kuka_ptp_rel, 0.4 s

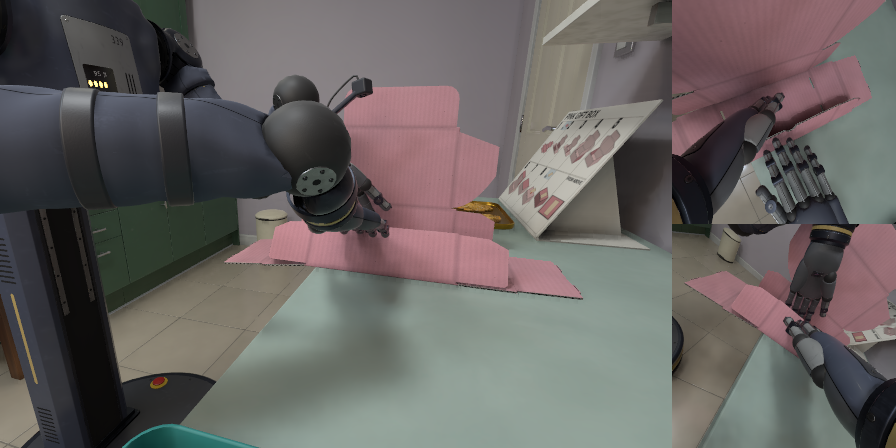R joints 54 39 -62 83 -78 62 119, 538 -112 822, 1 18 -98, 5 98 18, 30, tips 55 104 74, 27 143 97, 5 155 100, -18 145 98, -40 122 85. L joints 34 3 -40 102 10 -101 143, 561 -22 876, 46 -66 -60, -19 -73 66, 29, tips 55 -104 74, 27 -143 97, 4 -154 102, -17 -145 98, -40 -123 85. Torso joints 656. Base. Camera 633 -507 1011, -22 94 -27, 97 24 1

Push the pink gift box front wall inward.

R: PTP_REL {A1 -0.48, A2 -1.72, A3 -0.75, A4 -1.00, A5 -1.03, A6 -1.25, A7 0.12}
R: GRIP(31.2)
L: GRIP(28.7)
L: SET_ring({ring_x -1.1, ring_y 0.4, ring_z -0.4})
